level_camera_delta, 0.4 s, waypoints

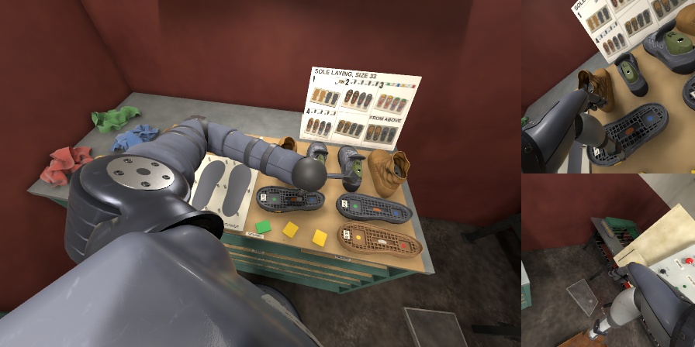R 559 277 -102, 0 100 0, 94 0 35, 96, tips 15 -12 123, 21 106 124, 4 106 125, -13 107 122, -28 104 102. L 120 521 342, 0 100 0, -5 0 -100, 92, tips 15 6 125, 21 -100 126, 4 -102 125, -12 -102 122, -28 -101 104. Base. Head 45 53. Camera 642, 0 80 60, 100 0 0

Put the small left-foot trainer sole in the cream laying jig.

R502501498500501500500t500500500 L499525499500498500497t500502500i500499500m500500500r500500500l500499500 B500500500
